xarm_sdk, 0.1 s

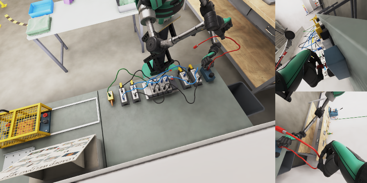R 525 -83 423, 57 36 -74, -53 85 1, 0, tips 17 38 108, 19 53 109, 7 46 62, -10 43 56, -22 42 51. L 537 -30 83, 79 -59 -15, 58 81 -13, 1, tips 11 -35 105, 18 -58 109, 7 -45 62, -11 -43 56, -22 -41 51. Base. Camera 705 -821 992, -40 23 -89, 65 75 -9
right.set_servo_cartesian([525.4, -83.0, 423.4, 179.4, 42.6, -148.6])
right.set_gripper_position(0)
right.move_thumb(17.5, 38.3, 107.5)
right.move_index(18.8, 52.7, 109.1)
right.move_middle(6.8, 45.6, 62.3)
right.move_ring(-10.4, 43.1, 55.6)
right.move_little(-21.9, 41.7, 50.5)
left.set_servo_cartesian([536.8, -30.3, 83.0, -139.5, 78.3, -175.6])
left.set_gripper_position(10)
left.move_thumb(11.4, -35.2, 105.4)
left.move_index(18.2, -57.6, 108.8)
left.move_middle(6.6, -45.0, 62.3)
left.move_ring(-10.5, -42.6, 56.1)
left.move_little(-21.7, -41.5, 51.2)
base.move(0.0, 0.0, 0.0)

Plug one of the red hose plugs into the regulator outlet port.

right.set_servo_cartesian([525.2, -82.8, 423.5, 179.4, 42.6, -148.6])
right.move_thumb(18.4, 48.4, 101.6)
right.move_index(20.9, 43.5, 103.0)
right.move_middle(6.8, 45.7, 62.3)
right.move_ring(-10.7, 43.4, 55.5)
right.move_little(-21.4, 41.7, 50.4)
left.set_servo_cartesian([536.7, -29.3, 86.6, -139.6, 78.3, -175.7])
left.set_gripper_position(0)
left.move_thumb(14.1, -48.1, 97.5)
left.move_index(21.5, -41.6, 97.6)
left.move_middle(6.6, -45.0, 62.2)
left.move_ring(-10.8, -42.9, 55.8)
left.move_little(-20.9, -40.6, 51.9)
base.move(0.1, 0.1, 0.0)
